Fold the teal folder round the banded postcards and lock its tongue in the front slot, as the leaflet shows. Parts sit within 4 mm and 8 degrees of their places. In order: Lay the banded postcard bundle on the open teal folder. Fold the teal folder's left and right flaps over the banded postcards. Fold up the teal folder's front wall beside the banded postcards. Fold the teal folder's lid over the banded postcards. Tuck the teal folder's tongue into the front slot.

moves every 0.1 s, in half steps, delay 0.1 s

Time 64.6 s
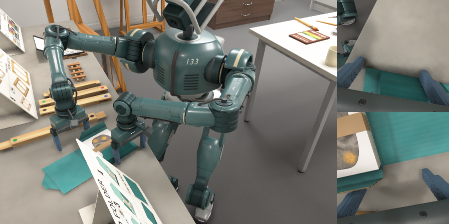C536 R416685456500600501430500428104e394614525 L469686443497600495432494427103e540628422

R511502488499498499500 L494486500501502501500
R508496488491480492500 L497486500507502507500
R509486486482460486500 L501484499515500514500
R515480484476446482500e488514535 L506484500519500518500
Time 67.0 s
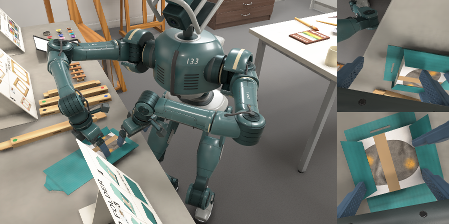C536 R439682445520596519572499430103e402620504 L470677455466590526433496426103e557636417

L522498483500488500500
L531504472499490499500
L534512467
L530524471497500497500
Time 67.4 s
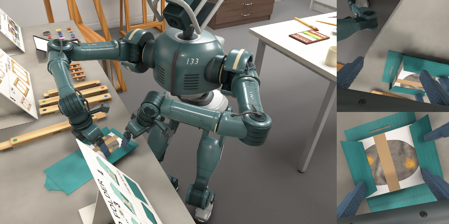C536 R439682445520596519572499430104e402620504 L475677452465591524437496422103e563635416

L521530479496500496500
L508532491495500494500
L497526500496500493500
R500508500497500497500 L490516506
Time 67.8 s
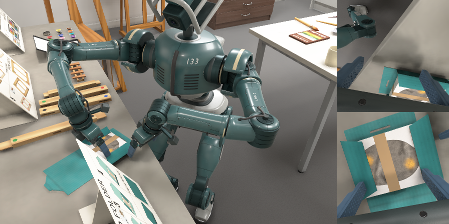C536 R439682445520596519572499430104e402620504 L479683447467592521437496422103e567637416

R500506500493500493500 L487506509499500499500
R500506500493502493500 L488498511
L488496511
L490496509
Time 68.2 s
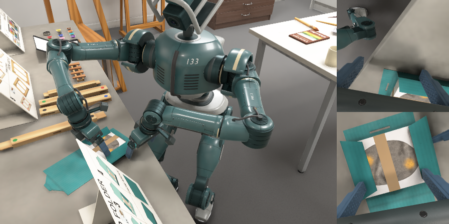C536 R439681445523596516571495430104e401620506 L477684449469593520437496422103e563637416

R501510501499500499500 L491498508
R500512503503500503500
R500514503505500506500 L496500501
R501512501505502503500
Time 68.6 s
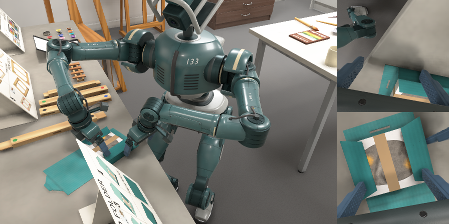C536 R439682445521596517572497430104e401620505 L476684451469593520438496422103e561637416

hold
hold
L503492500
L506482500500504500500
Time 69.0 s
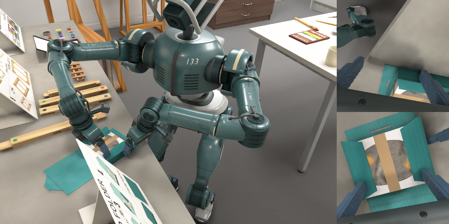C536 R439682446519596520572500430104e402620504 L475684451469593520438496422103e561637416

L510470499492520500500
L511464501483538499500
L502466511477552499500
L492474521475558499500
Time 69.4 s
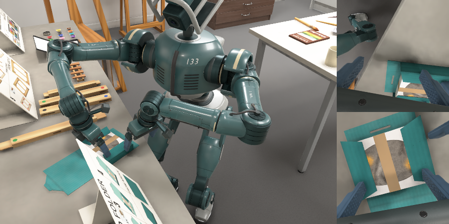C536 R439682445519596520572500430104e402620504 L477678451472594518427492432103e561633417

L483486529472558498500
L480496531472558498500e442470517
L478500533472560498500
L477500531472560498500
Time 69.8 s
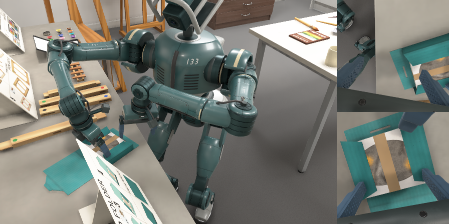C536 R439682445519596520572500430104e402620504 L474674456479597509406483472103e549627419

L474502531475558499500
L471502528475558499500
L469504528473558500500
L467506526473560500500
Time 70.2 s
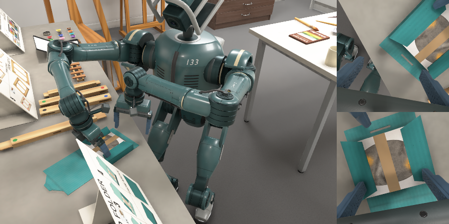C536 R439682445519596520572500430104e402620504 L468674462482598498403483519103e537623424

L471508518472560498500
L478508511475554499500
L488504505484534501500
L496502501
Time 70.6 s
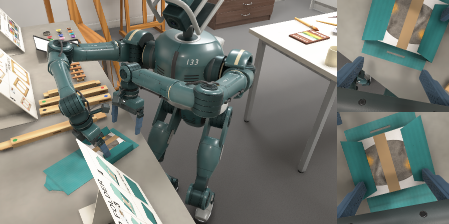C536 R439682445519596520572500430104e402620504 L462676466480597486421492561103e528620430

hold
hold
R500512503 L507520507513500488500
R500514503 L513540512524502479500
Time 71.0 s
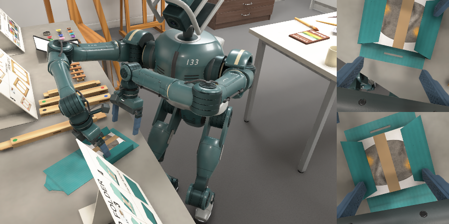C536 R439682445519596520572500430104e402620504 L461676467479597485424494565103e528620430

R500516503 L509550510524502479500
R500518503 L504548507519500483500
L498536504512500489500
R501518504 L496520498
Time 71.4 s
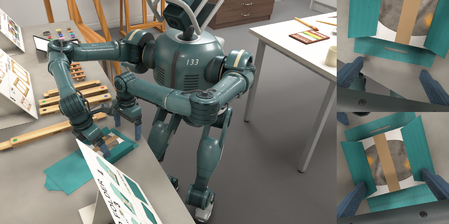C536 R439682445519596519572500430104e402620504 L463685469493600501424494565103e526628429

R504518507 L492508494499500501500
R505518509 L487506488
L483506481497500503500
L480506478
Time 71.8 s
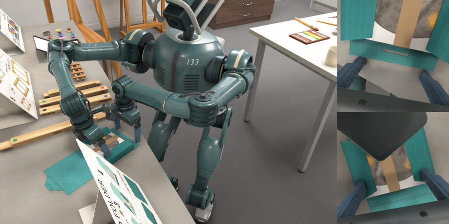C536 R439682446518596519571500430104e402620504 L463687469495600503424494565103e525630430

R505518509503500497500 L480506478
R507520507
hold
L490506485
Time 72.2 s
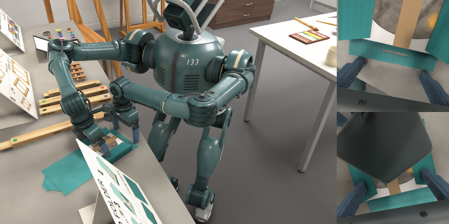C536 R439682446518597518571500430104e402620505 L461687468495600503424494565103e525630430

L490504485
L490496485491500508500
L488488484487500512500
R504518504 L487480482482500516500
R503518503 L488476481481498517500
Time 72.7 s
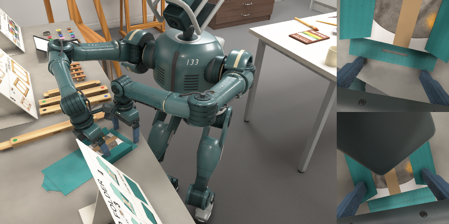C536 R439682446518597518571500430104e402620505 L461686467492600500424494565103e525629430

R501516501 L487482479479498521500
R500514500 L487490482476500524500
R500510500e500498500 L487498482472500525500
R500508500 L487502482473498524500
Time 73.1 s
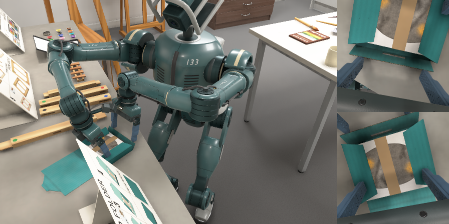C536 R439682446519596519571500430104e402620504 L459682465478597486425493566103e527624429

L492502488482498516500
hold
hold
L496490498493500507500
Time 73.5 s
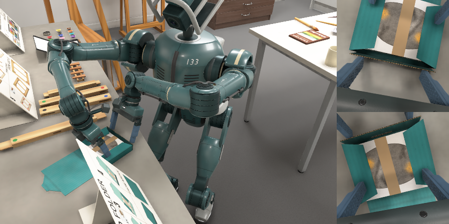C536 R439682446519596520571500430104e402619504 L458683463468591473426493567103e527621430

L495480497486500515500
L493472493482500519500
L494472490481500517500
L483480481479500519500
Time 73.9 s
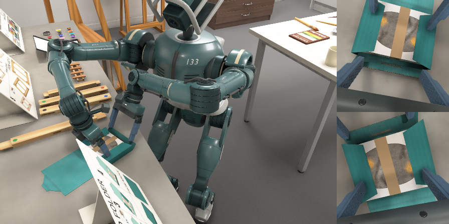C536 R439682446519596520571500430104e402619504 L457679463460585466427493567103e527618431

L473492473481500517500
L473504476485500513500
L480510483491500508500
L491516490496500504500
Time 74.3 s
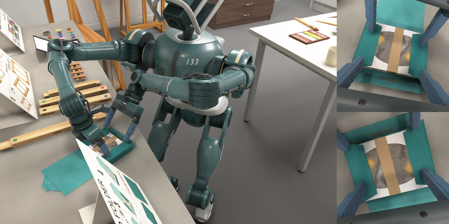C536 R439682446519596520571500430104e402619504 L453676458450574454427493568103e526616432

R499504499 L499518496
R491492492496500504500 L500514500
R478478482491498508506 L500514500501500499500
R460470458488498511500
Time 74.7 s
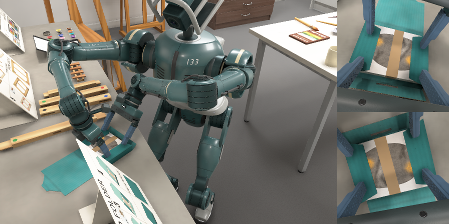C536 R438681445518597519572500430104e402619504 L452678457449572453427493568103e525617433

R444474437488498511500
R436484428488498511500
R433494428488498511500
R431504425489498512500e529504461
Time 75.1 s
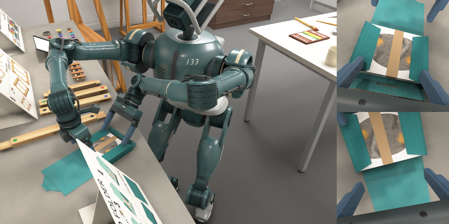C536 R428676433510599511573500431110e405617500 L452679457448571453427493568103e525617433

R428510422489498512500e537510454
R431516422488498511500e541518450
R433520425487498512500
R444520440487498512500
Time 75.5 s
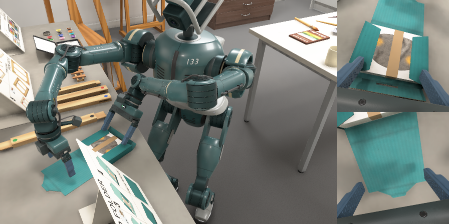C536 R413677417503600503574500433110e413620491 L452679457448571453427493568103e525617433

R456518459489498512500
R474510477
R492504491497500503500
R497502497
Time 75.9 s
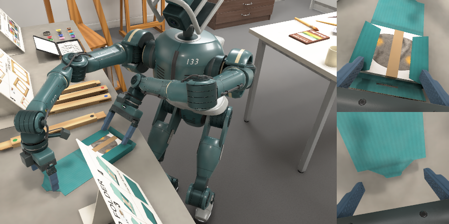C536 R404680408496600496575501434110e419624484 L452679457448571453427493568103e525617433

R499502499499500501500
hold
hold
hold
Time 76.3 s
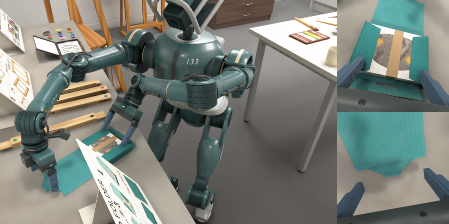C536 R404680408495600495575501434110e419624485 L452679457448571453427493568103e525617433

hold
hold
R499502499
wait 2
R499502499
hold
R501510501501500499500
R503526506504500496500
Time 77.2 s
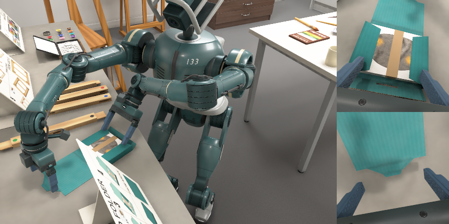C536 R404680408495600495575501434110e419624484 L452679457448571453427493568103e525617433

R501540507506500495500
R501544504507500493500
R503534503
R503520503
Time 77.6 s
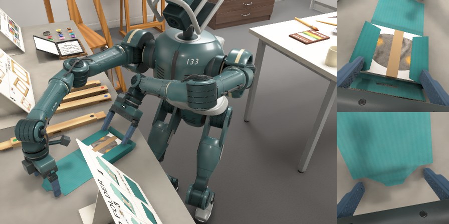C536 R404688409499600500575501434110e420628483 L452679457448571453427493568103e525617433

R503510506
R508508512501500499500
R512512513
R512516511
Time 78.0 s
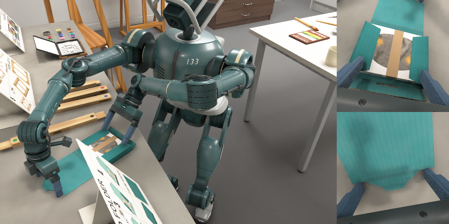C536 R405689410499600499575500433110e418629484 L452679457448571453428493569103e525617433

R511518509 L500514497
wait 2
R511512506
R511504506
R511498506506500495500
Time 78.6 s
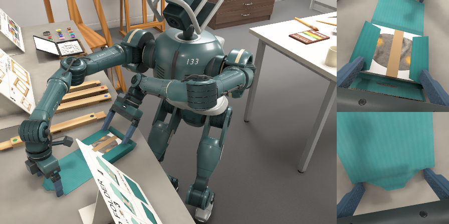C536 R405689410498600498575501433110e417628485 L452679458448571453428493569103e525617433

R510490505507500493500
R510484505
R510482505
R511480506
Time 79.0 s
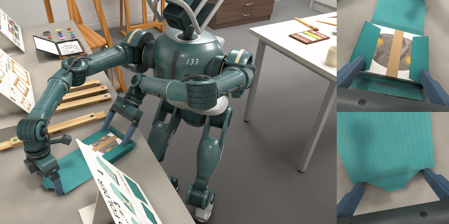C536 R405687410500600500575500433110e418628484 L452679458449572453427493568103e525617433

R510478505
R511474506501500499500
R509474508500500500500
R508484506
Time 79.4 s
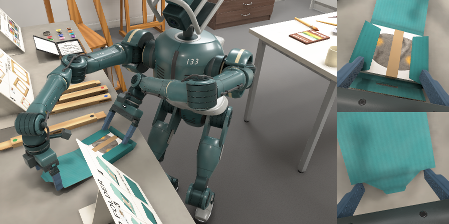C536 R406682411500600500575501433110e418625485 L452679458449572453427493568103e525617433

R505496503
hold
hold
R509484508
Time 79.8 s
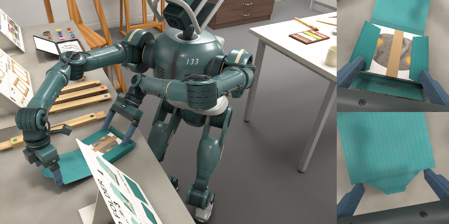C536 R407679412499600500575501433110e417623486 L452679458449572453427493568103e525617433

R515464514
R519454521506500495500
R521454524510500491500
R522458528513500488500
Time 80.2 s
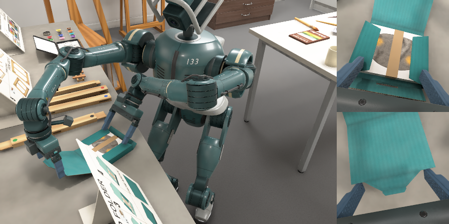C536 R409671415501600502575501433110e416619488 L452679458448572453427493568103e525617433

R528460531512500487500
R532462533512500487500
R535464536512500489500
R539472540509500492500
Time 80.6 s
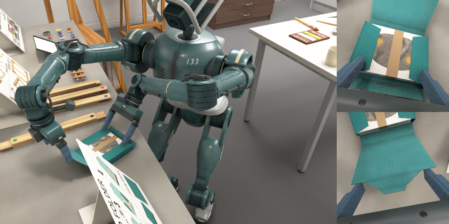C536 R416662422510599511575500433110e415616490 L452679458448572453427493568103e525617433

R543476542e475474535
R544486544
R543494536500506503500
R532510512503538506500
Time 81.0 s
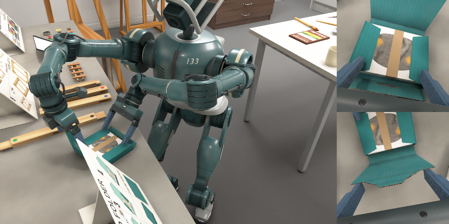C536 R425658431512598513574500433110e411611497 L452679458448572453427493568103e525617433

R518524484506572510500
R502540466511592512500
R490548458511600512500e523510469
R481558463511602512500e520514471
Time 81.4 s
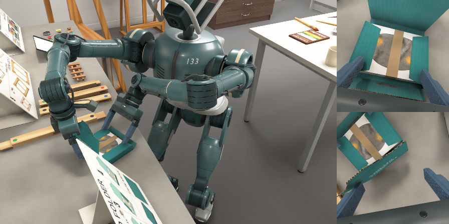C536 R429663429510599512529509405110e411611496 L452679458448572453427493568103e525617433

R478562469509600510500e516520475
R476566479508594512500
R474562486505586512500
R475558493499566511500
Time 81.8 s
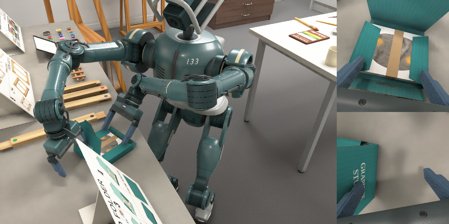C536 R425676423510599512458515410110e415615490 L452679458448572453427493568103e525617433

R476550494497544511500
R482540492489522512500
R485530489485506513500
R493522495487500512500
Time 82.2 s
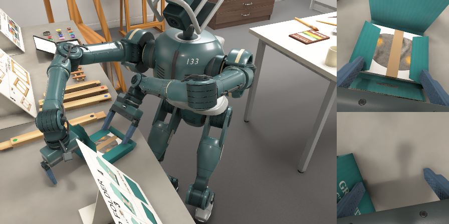C536 R421686422505600504434506425110e413618491 L452679458448572453427493568103e525617433

R500516500491500508500
R505510506496500504500
R509502510
R509496508
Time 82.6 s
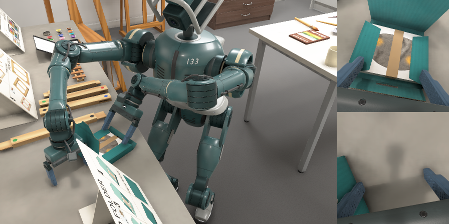C536 R421688422499600498433498426109e411617494 L452679458448572453427493568103e525617433

R508492506
R508490509
R511488512
R513492515
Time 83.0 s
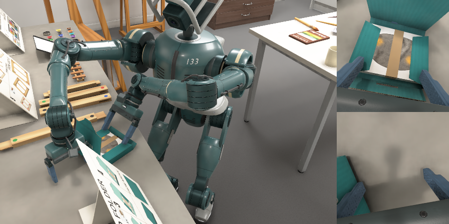C536 R422686423499600498433497425108e410615495 L452679458448572453427493568103e525617433

R515498516506500498500
R516504518
R517510517
R515510514
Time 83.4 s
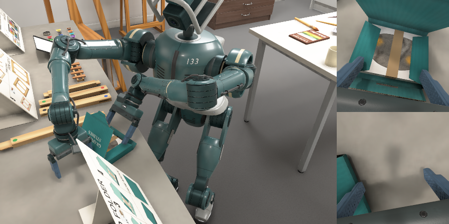C536 R425684426500600500433500426110e410613496 L452679458448572453428493569103e525617433

R511506509e500492506
R505504506e501492504
hold
R503504503501498499500
